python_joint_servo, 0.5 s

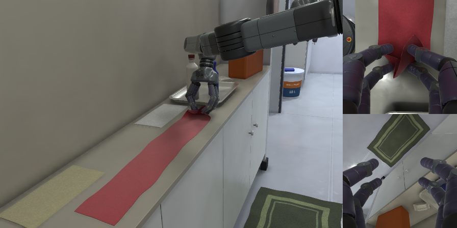R joints 95 30 -83 97 96 -99 -23, 644 -40 1123, 0 0 -100, 0 100 0, 79, tips 22 -49 176, 22 49 176, -22 49 176, -22 -49 176. L joints 71 43 -76 53 -115 102 54, 660 429 878, -30 29 -91, 71 71 -1, 26, tips 22 23 176, 22 -22 176, -22 -23 176, -22 25 176. Torso joints 676. Camera -434 884 1320, 89 -26 -36, -31 -95 -7
right.servo_j([1.666, 0.531, -1.453, 1.686, 1.672, -1.727, -0.403])
right.gripper.move(0.079)
right.move_thumb(0.022, -0.049, 0.176)
right.move_index(0.022, 0.049, 0.176)
right.move_middle(-0.022, 0.049, 0.176)
right.move_ring(-0.022, -0.049, 0.176)
left.servo_j([1.236, 0.758, -1.335, 0.932, -2.012, 1.781, 0.935])
left.gripper.move(0.026)
left.move_thumb(0.022, 0.023, 0.176)
left.move_index(0.022, -0.022, 0.176)
left.move_middle(-0.022, -0.023, 0.176)
left.move_ring(-0.022, 0.025, 0.176)
torso.move(0.676)

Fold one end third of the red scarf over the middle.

right.servo_j([1.666, 0.532, -1.452, 1.688, 1.672, -1.727, -0.402])
right.gripper.move(0.080)
right.move_thumb(0.022, -0.050, 0.176)
right.move_index(0.022, 0.050, 0.176)
right.move_middle(-0.022, 0.050, 0.176)
right.move_ring(-0.022, -0.050, 0.176)
left.servo_j([1.272, 0.664, -1.308, 0.831, -2.004, 1.758, 0.925])
left.move_thumb(0.023, 0.023, 0.176)
left.move_index(0.022, -0.023, 0.176)
left.move_ring(-0.022, 0.023, 0.176)
